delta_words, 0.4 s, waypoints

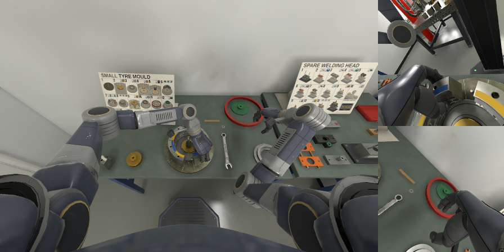R 344 532 364, 0 100 0, -17 0 99, 54, tips 15 12 124, 24 81 126, 6 81 126, -10 40 66, -21 39 60. L 53 625 248, 5 100 -6, -59 8 81, 34, tips 16 -23 124, 25 -71 125, 6 -72 125, -10 -43 56, -22 -42 51. Base. Head 0 56. Camera 704, 0 83 56, 100 0 0

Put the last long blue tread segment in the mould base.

R right 0 open 1t500499500i500500500m500500500r500500499l500500500 L down 17 tipaway 0 close 15t505459483i496524492m499523490r500500500l500500500 B500500500
